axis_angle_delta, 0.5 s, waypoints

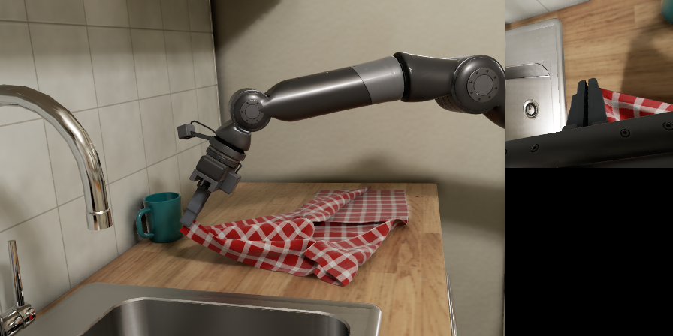R 864 374 97, 51 23 -83, 17 -97 -17, 2. Camera 463 1170 369, 32 -92 -21, -95 -31 -7

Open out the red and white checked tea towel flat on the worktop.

position: 3.3 1.5 -5.5; rotation: -0.21 -0.71 0.67 10.9; gripper: 0.0
